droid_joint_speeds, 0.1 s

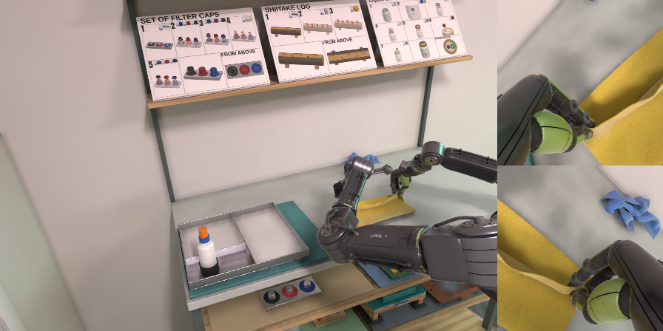R joints 63 25 -59 85 39 -79 44, 605 -105 58, -3 0 -100, 100 9 -3, 0, tips 17 46 122, 24 53 125, 4 48 122, -10 43 56, -22 42 51. L joints 62 24 -56 83 40 -78 37, 609 106 57, -4 1 -100, -99 16 4, 0, tips 17 -44 125, 25 -49 125, 6 -46 124, -10 -42 56, -22 -42 51. Torso joints 406. Base. Camera -258 694 699, 88 -23 -41, -28 -95 -9

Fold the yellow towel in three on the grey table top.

[0.01, -0.02, 0.00, -0.06, 0.00, 0.03, -0.03, 1.00, 0.000, 0.000, 0.000, 0.000, 0.000, 0.000, 0.000, 0.000, 0.000, 0.000, 0.000, 0.000, 0.000, 0.000, 0.000, 0.03, -0.06, 0.00, -0.14, 0.00, 0.05, -0.06, 1.00, 0.000, 0.000, 0.000, 0.000, 0.000, 0.000, 0.000, 0.000, 0.000, 0.000, 0.000, 0.000, 0.000, 0.000, 0.000, 0.000, 0.000, 0.000, 0.00]
